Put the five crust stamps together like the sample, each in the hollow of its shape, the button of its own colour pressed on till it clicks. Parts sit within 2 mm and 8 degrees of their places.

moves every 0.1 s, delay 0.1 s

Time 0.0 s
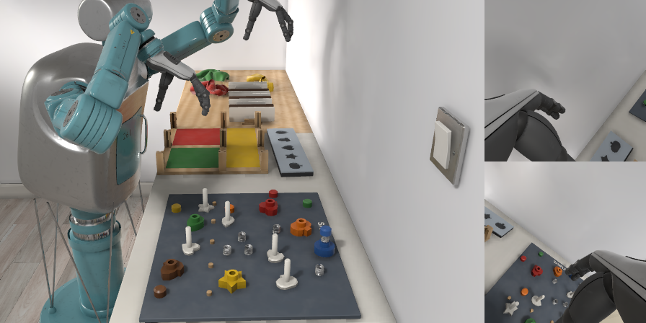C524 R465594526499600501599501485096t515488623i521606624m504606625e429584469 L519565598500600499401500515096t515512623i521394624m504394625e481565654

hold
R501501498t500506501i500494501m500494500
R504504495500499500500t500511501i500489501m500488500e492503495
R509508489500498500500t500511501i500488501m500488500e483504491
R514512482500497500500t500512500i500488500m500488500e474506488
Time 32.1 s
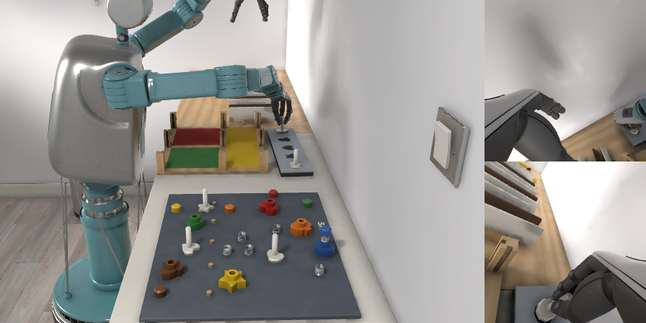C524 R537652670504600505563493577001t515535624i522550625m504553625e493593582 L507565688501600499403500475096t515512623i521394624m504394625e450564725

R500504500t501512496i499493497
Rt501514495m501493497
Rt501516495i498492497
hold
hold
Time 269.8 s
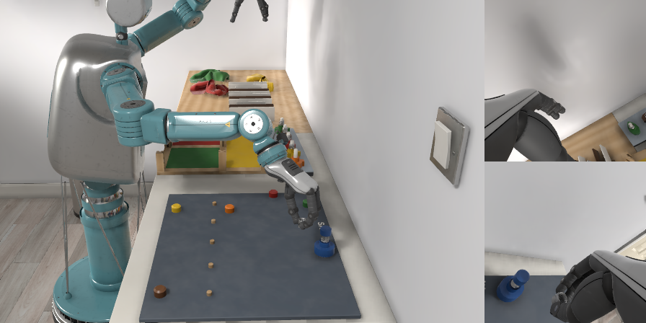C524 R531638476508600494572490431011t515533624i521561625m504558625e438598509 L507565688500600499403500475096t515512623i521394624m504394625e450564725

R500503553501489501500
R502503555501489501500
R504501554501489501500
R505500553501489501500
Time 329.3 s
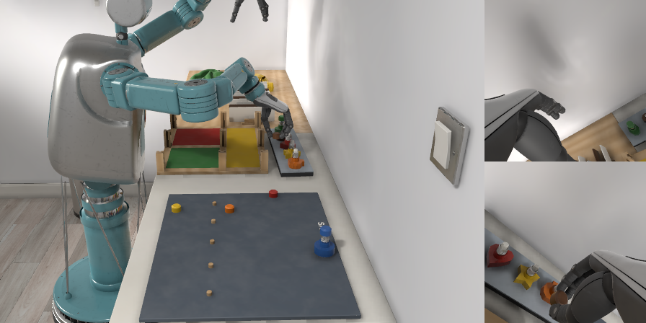C524 R528638605502600501600498492019t515530624i521564625m504564625e479591539 L507565688501600499403500475096t515512623i521394624m504394625e450564725

R512503544500496500500
R512501541500496500500
R510500538501496500500
R508499536501496499500
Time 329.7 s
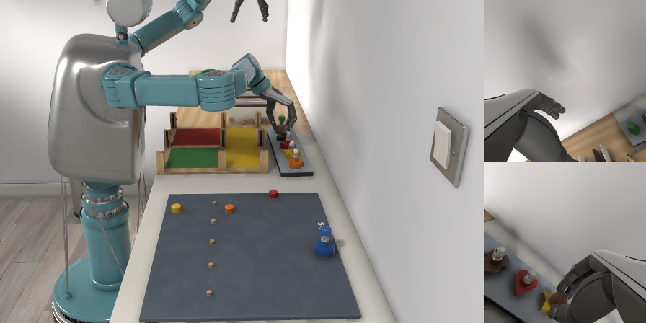C524 R533639623501600501600499498019t515530624i521564625m504564625e487590554 L508565688500600499403500475096t515512623i521394624m504394625e450564725

R507499533500497499500
R508499531500497499500e508497529
R507500528
R505500526500498500500
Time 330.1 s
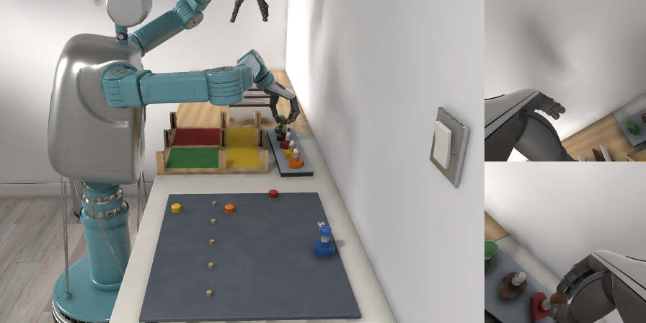C524 R536639636502600501600498503019t515530624i521564625m504564625e491589566 L508565688500600499403500475096t515512623i521394624m504394625e450564725

R503502524500498500500
R503503523
R502505519501499500500
R502506515
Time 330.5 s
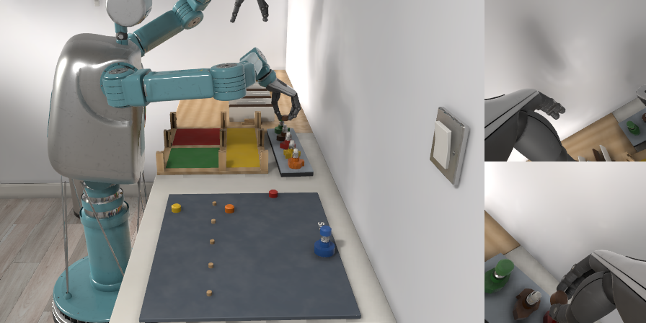C524 R538639646502600501600498505019t515530624i521564625m504564625e492591575 L508565688500600499403500475096t515512623i521394624m504394625e450564725

R501507509
R500508505
R500508502
R500508501
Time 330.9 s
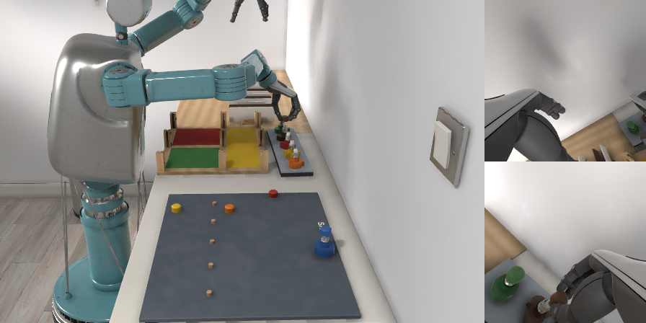C524 R538642650502600501600498505019t515530624i521564625m504564625e492592577 L508565688500600499403500475096t515512623i521394624m504394625e450564725

R500506500
R500503500
hold
hold
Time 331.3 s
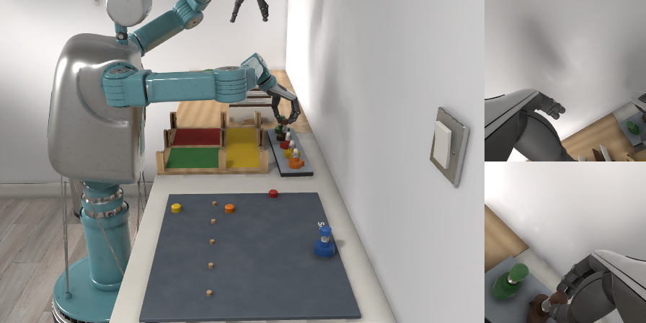C524 R538644650502600502600498505019t515530624i521564625m504564625e492593577 L508565688500600499403500475096t515512623i521394624m504394625e450564725

R501501500499500499500
R501502501
R501502501
R501502500
R500502499
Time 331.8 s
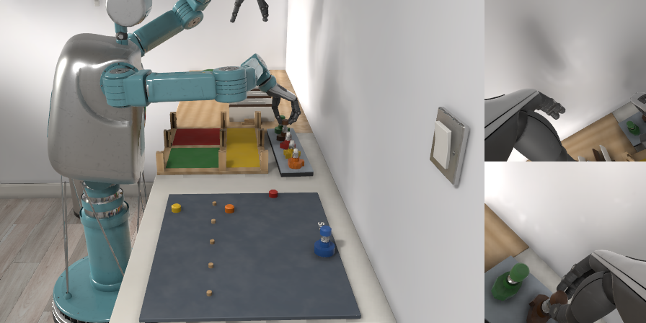C524 R539645650503600501600497505019t515530624i521564625m504564625e493594578 L508565688500600499403500475096t515512623i521394624m504394625e450564725

R500503500
R500503500e500497500
R500503500
R500502500
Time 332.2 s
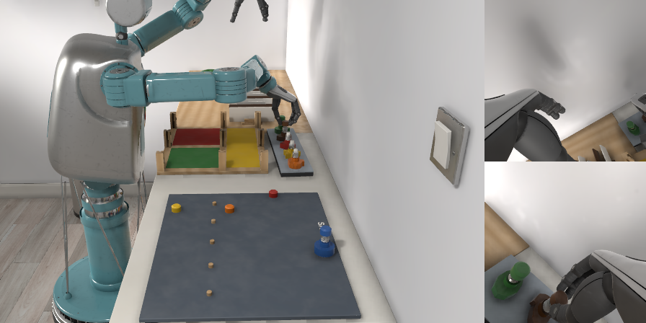C524 R539646650503600501600497505019t515530624i521564625m504564625e493593578 L508565688500600499403500475096t515512623i521394624m504394625e450565725

R499502500
hold
R500501500
hold
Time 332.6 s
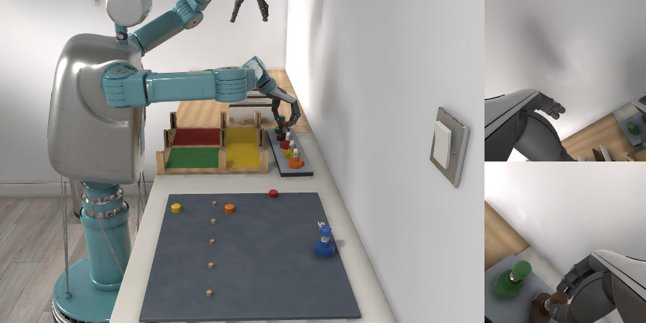C524 R538647650503600501600497505019t515530624i521564625m504564625e493594578 L508565688500600499403500475096t515512623i521394624m504394625e450564725

hold
hold
Rt502513496i500491497m500497499
R499501500501500499500t502521492i499485495m500494498
R499502500t503524491i499483494m500493497
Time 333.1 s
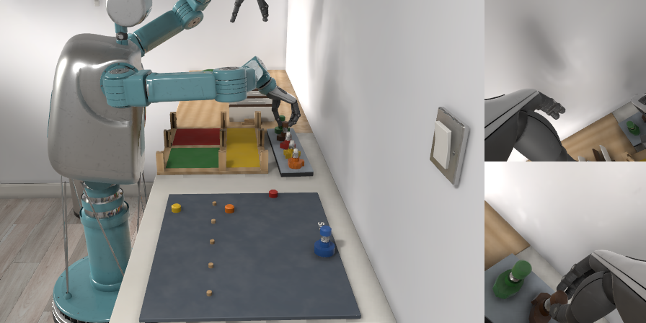C524 R538647650503600501600497505017t515531624i521564625m504563625e493594578 L508565688500600499403500475096t515512623i521394624m504394625e450564725

R500503500t503524491
R500503500i499482494
R500504500
R500504500i499483494
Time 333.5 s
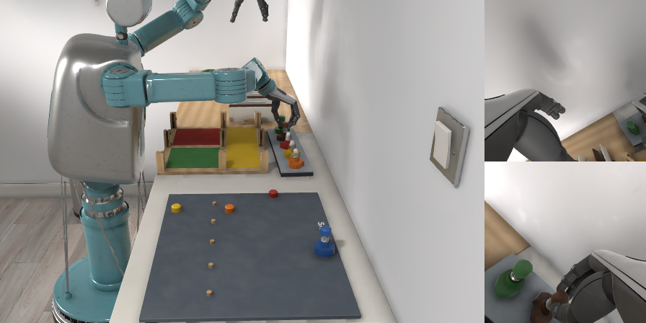C524 R538648650504600502600496505016t515532624i521563625m504563624e493594578 L507565688501600499403500475096t515512623i521394624m504394625e450564725

R500505500
R499505500
R499506500
R500506500
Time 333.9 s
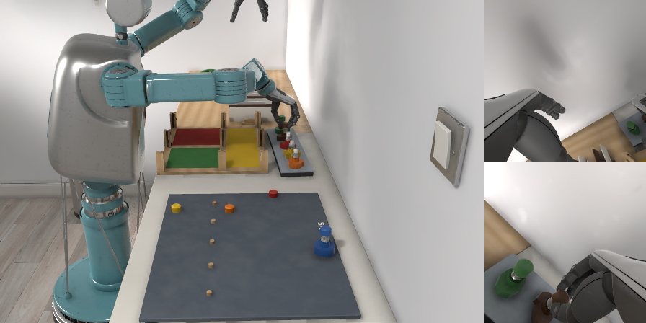C524 R538648650504600502600496505015t515532623i521563625m504563624e493595578 L507565688501600499403500475096t515512623i521394624m504394625e450564725

R500506500
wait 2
R500505499t502518494i499486496m501495499
R501503499t502515495i499488496m501496499
R501502499t501513496i499490497m501497500
R500500500t501512497i499490497
R500499500t501511497i499491497m500498499
